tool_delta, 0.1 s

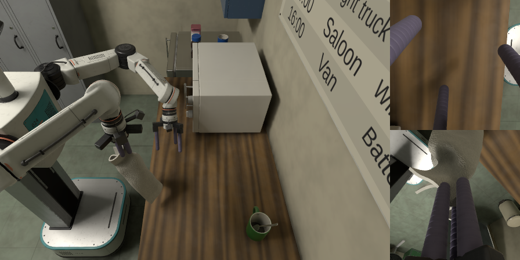R -236 673 491, 2 100 0, 100 -2 1, 12. L -109 913 693, 2 85 -53, -97 -12 -23, 110. Camera 1842, 0 75 66, 100 0 0

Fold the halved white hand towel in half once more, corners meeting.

R500458502500500500495 L500500500
